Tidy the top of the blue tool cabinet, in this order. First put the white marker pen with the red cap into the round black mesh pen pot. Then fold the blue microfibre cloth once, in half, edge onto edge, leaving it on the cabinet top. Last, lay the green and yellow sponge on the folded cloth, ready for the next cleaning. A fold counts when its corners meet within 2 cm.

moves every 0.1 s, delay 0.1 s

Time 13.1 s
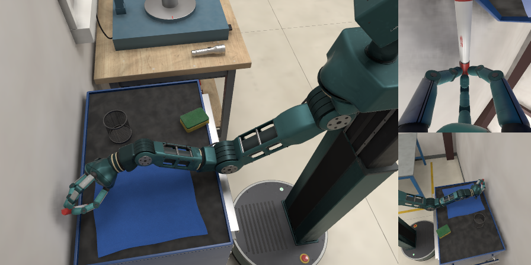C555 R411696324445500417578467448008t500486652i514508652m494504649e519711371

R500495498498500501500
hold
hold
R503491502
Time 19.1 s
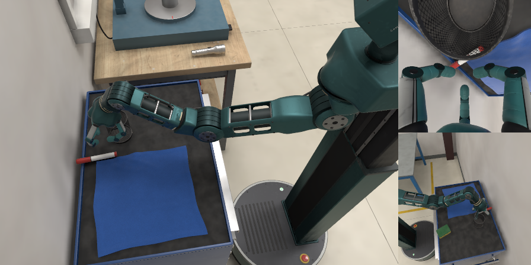C555 R416710385473594477562498421033t500471639i519511634m481511634e503682382

R507508498514494491500t500504497
R508507498514494490500
R507505497513495491500
R506504498512495492500
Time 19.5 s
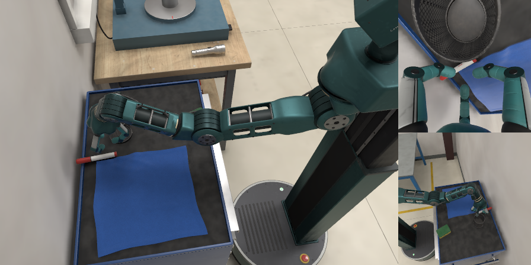C555 R420714385487599496569506427035t500473637i522513636m478513636e502678376

R504503498510496493500
R504502499508497494500
R503501499505498497500
hold
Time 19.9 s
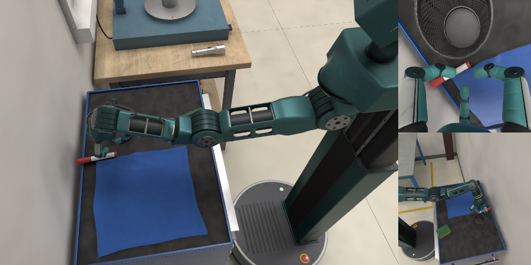C555 R422715384496600509573509432035t500474637i522513636m478513636e501674373

hold
hold
R500513502498499502500
R501526502497499503500
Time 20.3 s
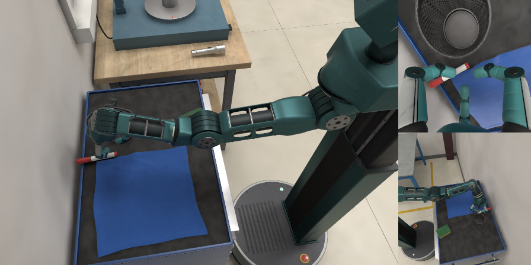C555 R422715384496599510573509433035t500474637i522513636m478513636e501677373

R501533502497499503500
R499531500498499503500
R500526499
R500517499
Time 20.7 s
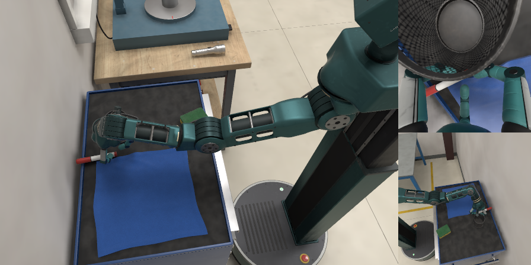C555 R422728385492600506574510434035t500474637i522513636m478513636e504686375

R500508500
R500503500
hold
R500501500
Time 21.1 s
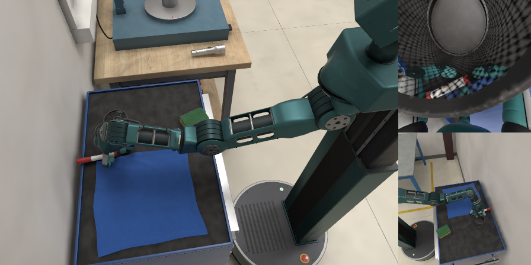C555 R422731385492599506574510434035t500474637i522513636m478513636e505687375

Rm499501501
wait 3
R500502500t500505500i496498500m504498500
hold
R500501500500500500500t500505500i496498500
Rt500504500i496498500m503498501
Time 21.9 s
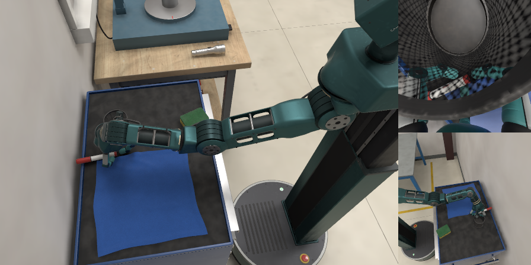C555 R422732384492599506574510434028t500478637i519511636m481511636e505687375

R500501501i496498500m503498501
Rt500503500i496498500m503498501
Rt500504500i496498500m504498501
Rt500504500i496498500m504498501
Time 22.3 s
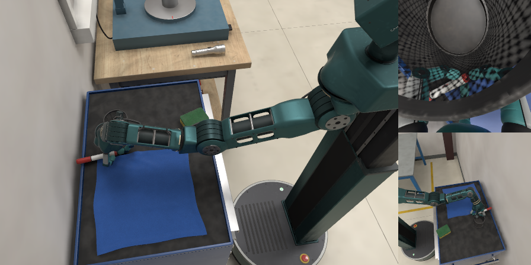C555 R422732385492599505574510434018t500482637i515508636m484509636e505687375

Rt500499499i496498500m499500500
Rt500498499i496498500
Rt500502499i499499499m502499499
R499502500t500505498i497498497m505497498
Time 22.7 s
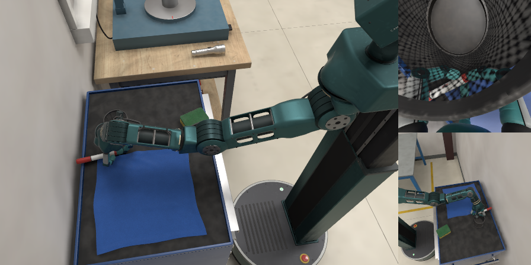C555 R422732385492599505574510434016t500482636i511506637m484509636e505687375

Rt500506497i496498496m507496497
hold
hold
Rt500504498
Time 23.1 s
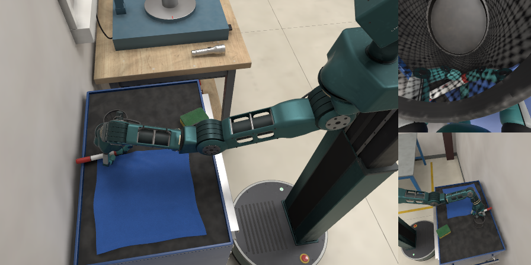C555 R422732385492599505574510434014t500483636i511506635m486508635e505687375

Ri497498498
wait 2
R500498500
R500494500
R501489500
R502484500
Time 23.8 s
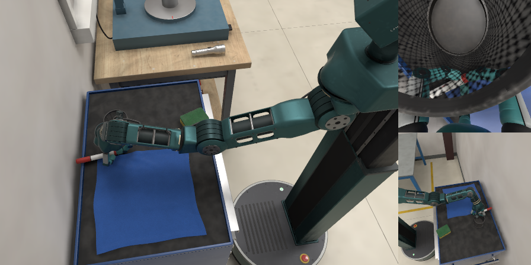C555 R422730385492600506574510434014t500483636i511506635m486508636e504687375

R503481499
R504480499
R503482499
R502485499
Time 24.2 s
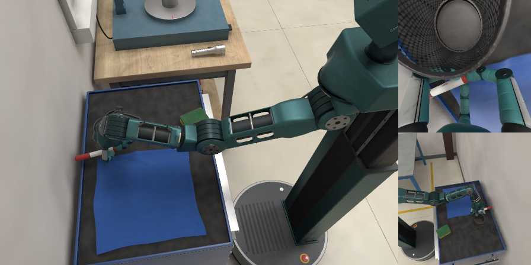C555 R423724384492599506574510434014t500483636i511506635m486508636e504686374

R501491499
hold
hold
hold
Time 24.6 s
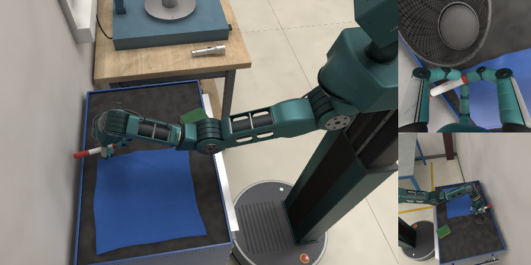C555 R424720384492599506574510434014t500483636i511506635m486508636e504685374

R506490498
R511481497499501501500
R512476498495503503500
R511476500491506504500
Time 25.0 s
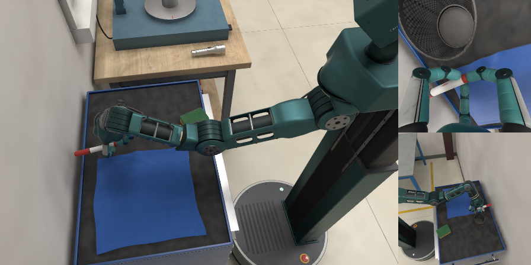C555 R427713383490599503573510432014t500483636i511506635m486508636e505687374

R507479503486509506500
R503484505484510507500
R500487507483511507500
R499488506482512507500
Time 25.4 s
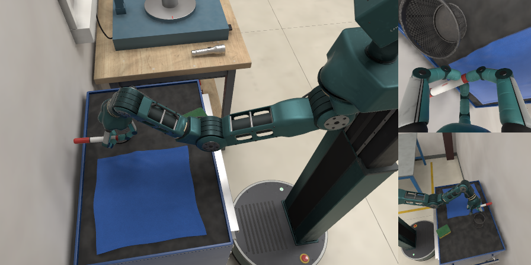C555 R428706384480597484562500421014t500483636i510506635m486508636e505688380

R499489506482512507500
R500490506482512507500
R499491506482512507500
R498492506482512506500
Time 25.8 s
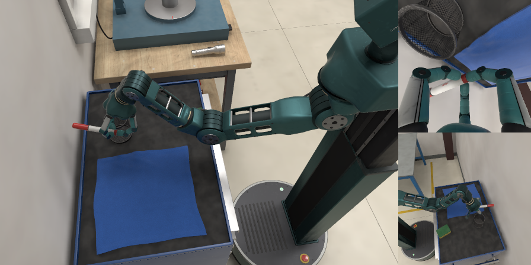C555 R428701386465587464548483414013t500483636i510506635m486508636e506691388

R497492506482512505500
R497492506482512505500
R497492506482512505500
R498492505482512504500
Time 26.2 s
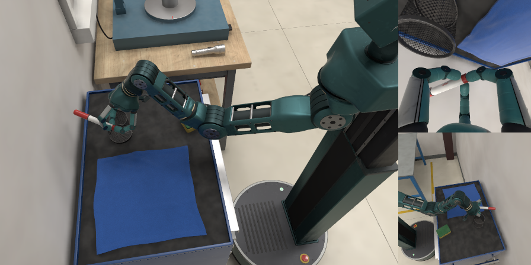C555 R426698388454574452536466413013t500483636i510506635m486508636e507692392

R499492506482512504500
R499492505481512504500
R498493505481513503500
R497492505482512502500
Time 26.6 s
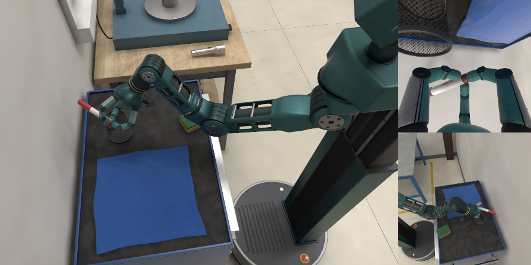C555 R425694390441557443523444420013t500483636i510506635m486508636e510695397

R497492506482512502500
R498492506481512502500
R498492505481512501500
R497492505481512500500
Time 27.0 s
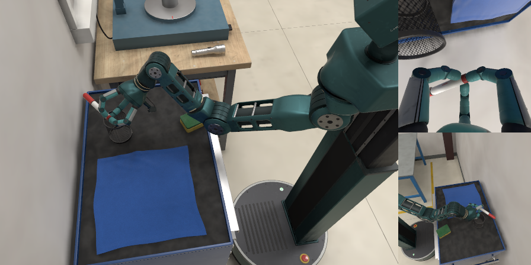C555 R423689393428538442509422438013t500483636i510506635m486508636e513699401

R497492505481512500500
R497492505481512500500
R497492504481512500500
R497491504481511499500
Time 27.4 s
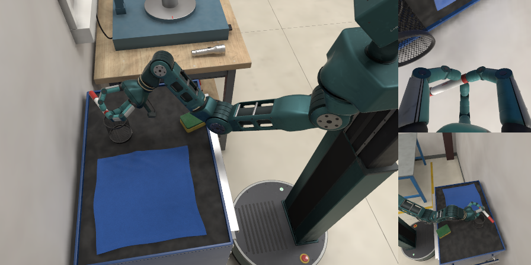C555 R422686395419525446500409458013t500483636i510506635m486508636e514700403

R497491505481511498500
R497491505481511498500
R497492504481511497500
R496492503481511497500
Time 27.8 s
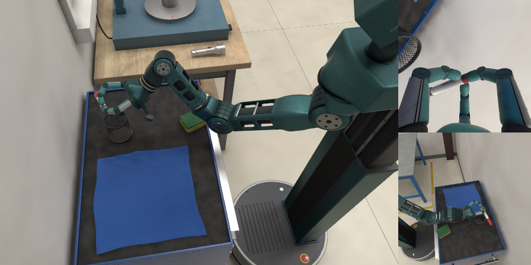C555 R420682397411513456491401488013t500483636i510506635m486508636e516702404

R496491504481511496500
R497491504481510496500
R497490505481510496500
R497490505481510495500
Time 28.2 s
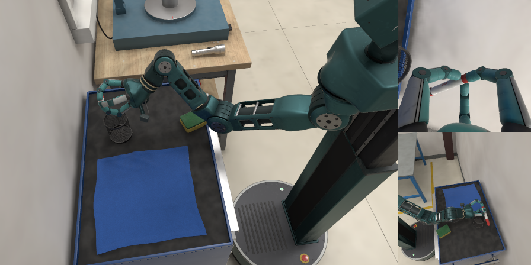C555 R418679399406509466486402514013t500483636i510506635m486508636e516701405

R497490505481510494500
R496490504481509494500
R496490504481509494500
R496490505480509493500
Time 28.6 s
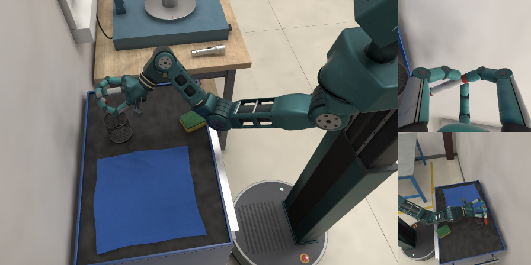C555 R416674401403511479481413546013t500483636i510506635m486508636e514698406

R497490506480509492500
R497490506481508492500
R496491505482508492500
R496492504482507492500
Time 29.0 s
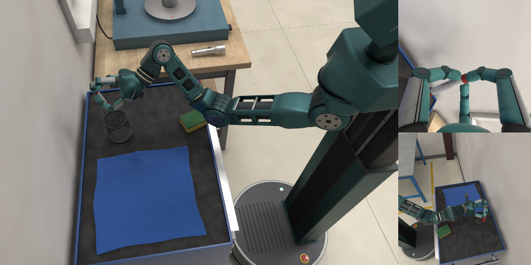C555 R415670404402518487478432570013t500483636i510506635m486508636e512694407

R497494504484506492500
R497496505486505493500
R498503503491503495500
R499508501495502497500
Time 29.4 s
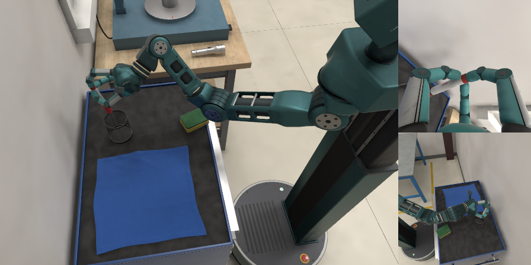C555 R414669406404526490478449583013t500483636i510506635m486508636e511690408

R500508500
R500503499499500500500
hold
hold
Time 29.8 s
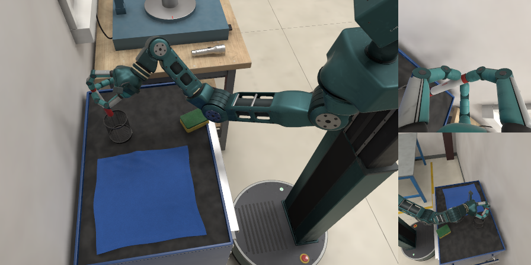C555 R414671405404527490478452585013t500483636i510506635m486508636e511691408

R500508501
R501518501
R503527500
R504532499
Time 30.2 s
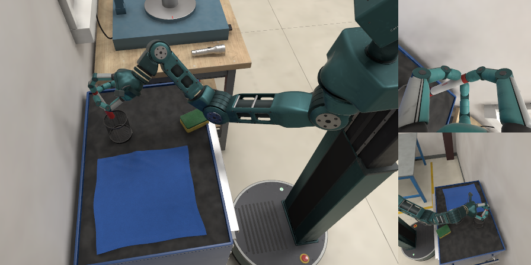C555 R414678406404527490478452585013t500483636i510506635m486508636e513695408

R505536500
R506536501
R506531501
R505526500
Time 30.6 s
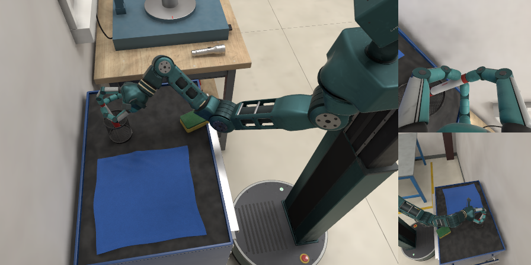C555 R416692406404527490478452585013t500483636i510506635m486508636e519705406

R504520500i498499499m506496496
R503515500t500503498m504497497
R502508500t500501499i499500500m502499499
Rt500499500i501500500m499500500
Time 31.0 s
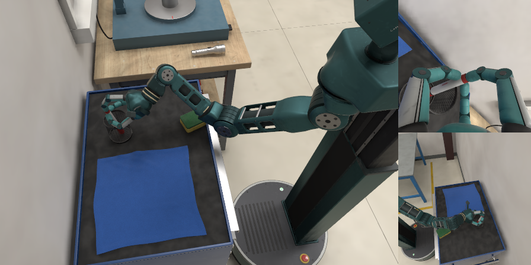C555 R418699406404527490478452585013t500483636i510506635m486508636e521708406

Rt500499500i501501500m499501500
Rt500498500i502501500m498501500
Rt500498500i503502500m498501500
Rt500494500i507504501m495503500
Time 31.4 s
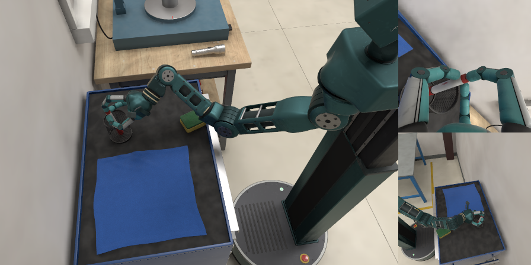C555 R418699406404527490478452585017t500481637i512507635m484509636e522709406

Rt500496500i507504501m496502500
Ri506503501
hold
hold
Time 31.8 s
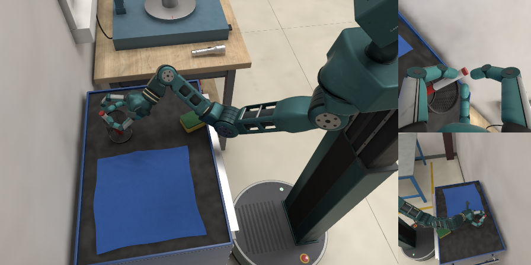C555 R418699406404527490478452585029t500477637i519511636m480512636e522709406

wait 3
Ri501500500
hold
hold
R500498500
R500494500e500493500
R500487500e500486500
R500481500e500480500
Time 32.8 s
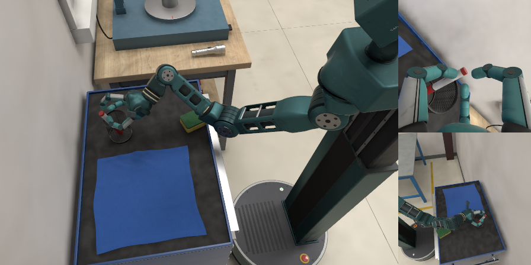C555 R418697406404527490478452585030t500477637i520512636m480512636e522706406

R500476500e499477500
R500471500e498475501
R500474500e498477501
R500480500e500480500
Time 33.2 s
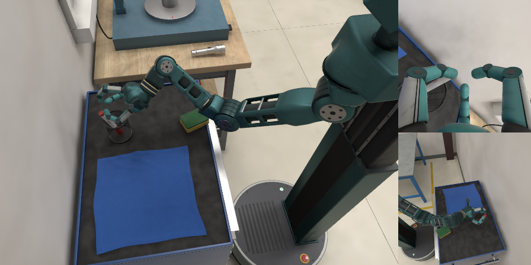C555 R418686406404527490478452585030t500477637i520512636m480512636e521696406

R500481500e501480500
R500478500e500478500
R501478500e500478500
R501479500e500478500
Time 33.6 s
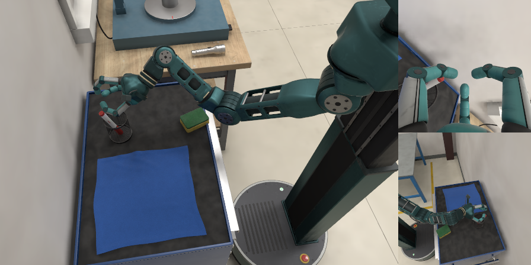C555 R417677406404527490478452585030t500477637i520512636m480512636e521687406

R500479500e500478500
R500478500e500478500
R500477500e499478500
R500479500e500479500
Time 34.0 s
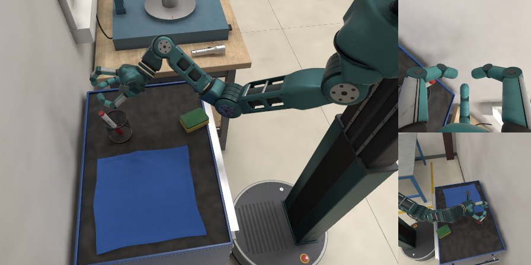C555 R418668406404527490478452585030t500477637i520512636m480512636e521678406

R500482500e500480500
R500487500e502482499
R500493500
hold
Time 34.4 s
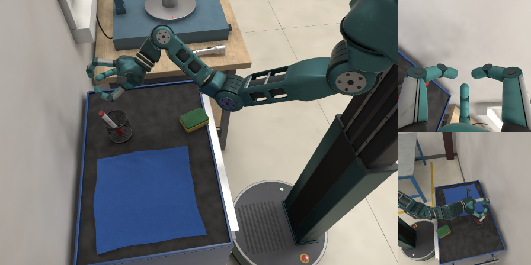C555 R418661406404527490477452585030t500477637i520512636m480512636e522671406

hold
hold
hold
hold
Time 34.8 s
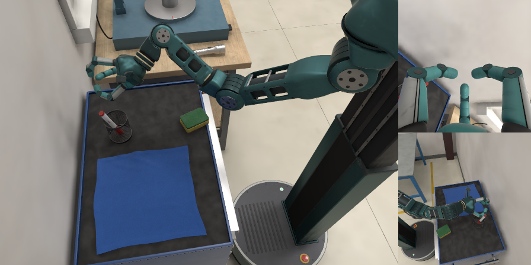C555 R418661406404527490478452585030t500477637i520512636m480512636e522671406

Rt500496504i503502504m497502504
Rt500481513i516509513m484509513
Rt500462517i536521518m464521518
Rt500450512i544526512m456525512
Rt500460503i537521503m463521503
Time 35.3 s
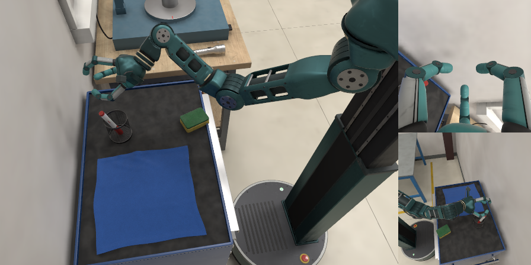C555 R418661406404527490478452585086t500449653i544526653m456526653e522671406

Rt500476498
hold
hold
R506504493498502496500t500501499i500500499m500500499
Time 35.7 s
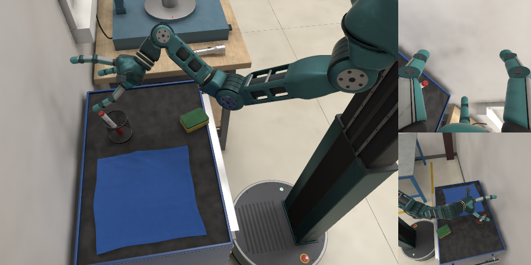C555 R418661406404527490478452585148t500417653i572541653m428542653e522671406

R512508485496503493500t500512499i495497499m505497499
R517511477495504490500t500514500i490495500m510494500
R521513473493505488500t500511500i490494500m510495500
R525515471493507486500t500506500i490494500m509495500
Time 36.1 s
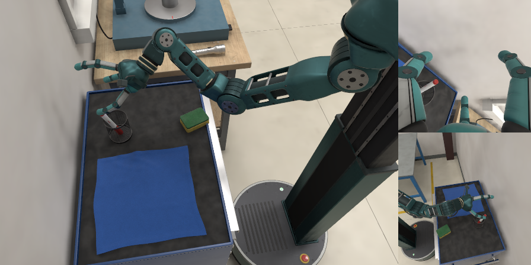C555 R422664401407535492477458588135t500426652i567539653m433539653e523674402

R526517470493507485500t500504500i490495500m509495500
R526518469492507485500t500504500i490494500m509495500
R527519469492508485500t500505500i490494500m509495500
R527519468493509485500t500507500i490494500m509495500
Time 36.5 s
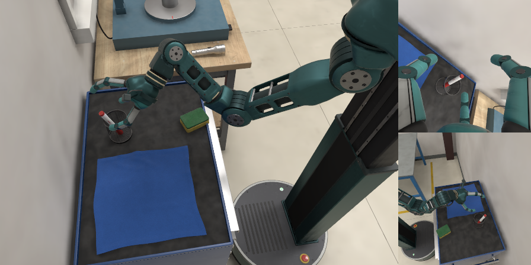C555 R435673387417556497479474594110t500434653i553531653m446531653e527681393

R527519467493509485500t500508500i490494500m510495500
R527518467493509485500t500508500i490494500m510494500
R527519468494510485500t500508500i490494500m510494500
R527519468494510485500t500508500i490494500m510494500
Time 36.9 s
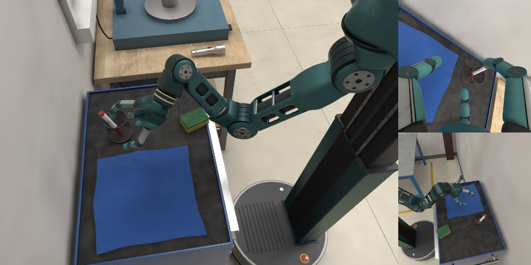C555 R447681374431572502488487598085t500444653i541524653m457525653e531685385

R527518467494510486500t500508500i489494500m511494500
R527519467494511486500t500511500i489494500m511494500
R527519466494511486500t500512500i489494500m511493500
R528520466494511486500t500512500i489494500m511493500
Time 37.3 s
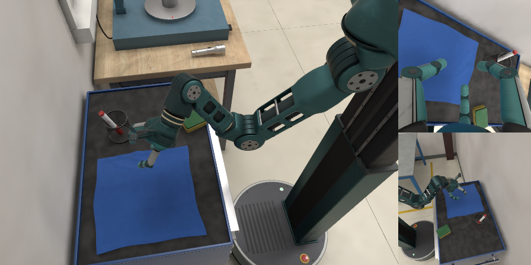C555 R460690361448585505502495600059t500455653i529517653m470518653e535689377

R528519467495512486500t500512500i495497500m507496500
R529520467495512486500t500513500i495497500m506497500
R529519467495512487500t500513500
R530520466495513487500t500503498i493496497m507496497
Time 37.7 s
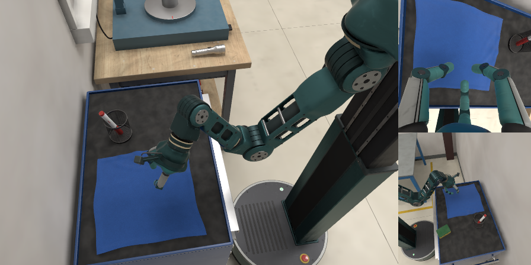C555 R473698347467594506519500598035t500471653i521512653m479512653e541691370

R529519466495513488500t500510495i484491492m516491492
R528519467495513488500t500502500i498499499m503498499
R527519468495513488500t500509498i494497497m506496497
R525518470495512489500t500511497i491495495m509495495
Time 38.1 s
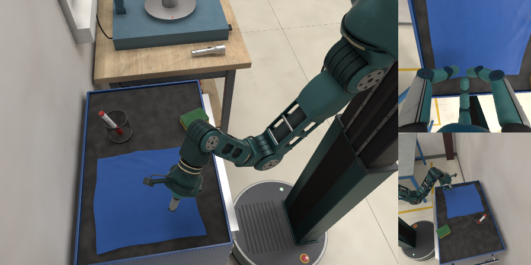C555 R486706333486599504538501593015t500479651i512507649m488507649e547694364

R523516473496511491500t500498502i507504503m493504503
R519512478497509493500
R514510483497507495500
R507505490
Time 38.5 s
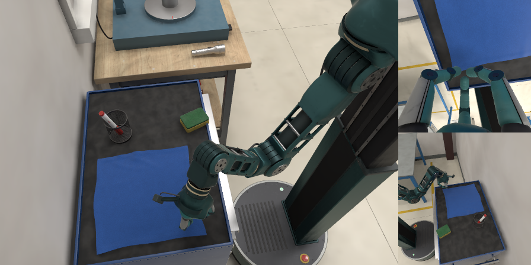C555 R495713322499600501551500586022t500479652i516509651m484509651e551695362

R503502497
R500500500500500500500
R500500500
R500501500
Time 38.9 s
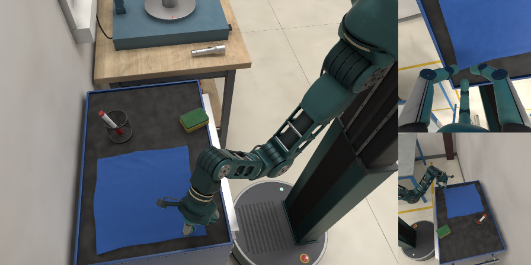C555 R496714321500600500553500585027t500478653i519511652m481511652e552696362

R500510498
R500520497
R501526497
R501526498
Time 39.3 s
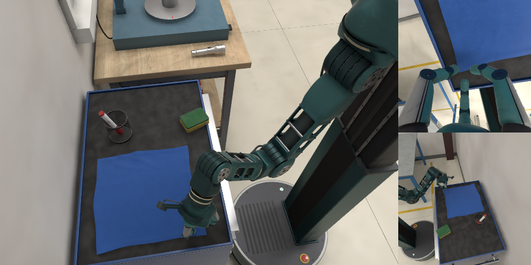C555 R497719320500600500553500585027t500478653i519511652m481511652e554697363

R500522499
R499516500
R500508500
hold
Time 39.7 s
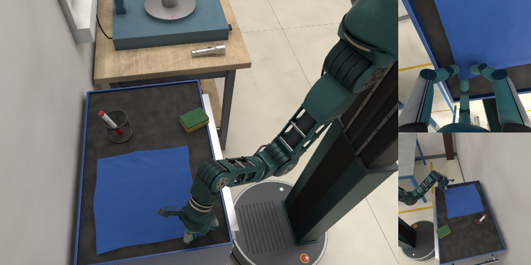C555 R497727319500600500553500585027t500478653i519511652m481511652e557698364

hold
hold
R500502500t500501500
Rt500509496i490494495m510494495
Rt500517492i480489489m520488489
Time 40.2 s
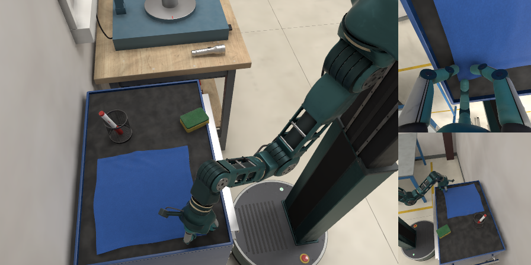C555 R497728319500600500553501585023t500480652i517510651m483510651e557698364

Rt500520489i475486484m525486484
R500501500t500513494i483490490m517490490
R500501500t500509496i492496496m511494494
R500502500t500507497i496498499m508496496
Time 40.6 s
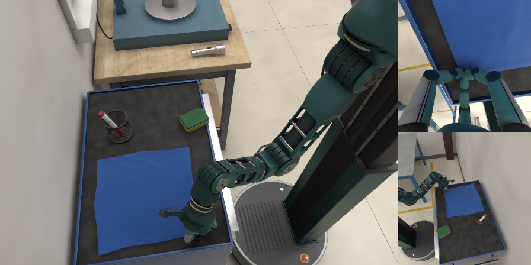C555 R497728319500600500553500585000t500488649i503502645m493504647e557698365

R500502500t500505499i499500501m505497498
R500503500t500503500i502501502m502499500
Rt500501501i504502503m500500501
Rt500500501i504502503m499500501
Rt500499501i504502503m498501501
R500502501t500502500i499500500m502499499
